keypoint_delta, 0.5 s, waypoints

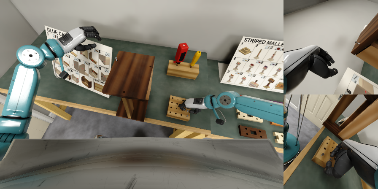R 250 647 240, 0 100 0, -93 0 37, 9, tips 18 30 106, 18 64 108, 6 43 74. L -194 353 437, 42 65 63, -62 72 -32, 21, tips 15 -29 124, 21 -64 126, 4 -65 125. Base. Head 0 62. Camera 1478, 0 88 47, 100 0 0

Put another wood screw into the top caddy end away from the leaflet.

R502503499496500502504500499t500500500i501500500m500500500 L500500501498503498504496501t500501500i500500500m499501499 B500500500 E504496
